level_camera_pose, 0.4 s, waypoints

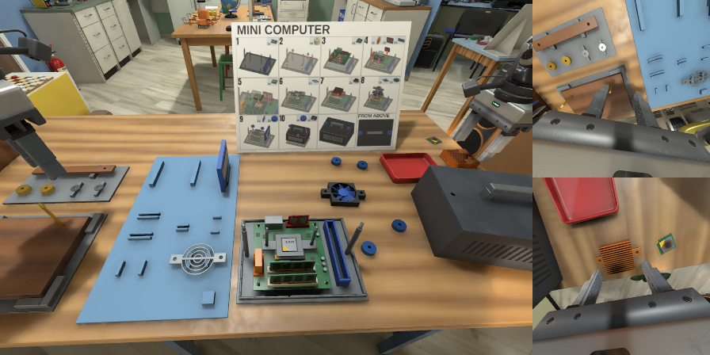R 495 325 437, 0 100 0, -5 0 100, 70. L -334 223 256, 0 100 -1, 87 0 -49, 44. Base. Head -6 45. Camera 370, 0 70 71, 100 0 0
R624581359500600500495500600070 L416556314500600499587500451044 B500500500 E500500

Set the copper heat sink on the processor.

R624588359
